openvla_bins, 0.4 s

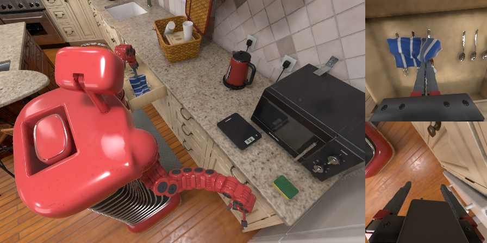R 308 511 977, 4 59 81, 98 15 -15, 80. L -393 -383 1450, 0 55 84, -54 -70 46, 3. Camera 1811, -4 -59 -81

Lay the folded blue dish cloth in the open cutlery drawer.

128 128 129 128 128 128 254 123 128 145 135 125 130 0
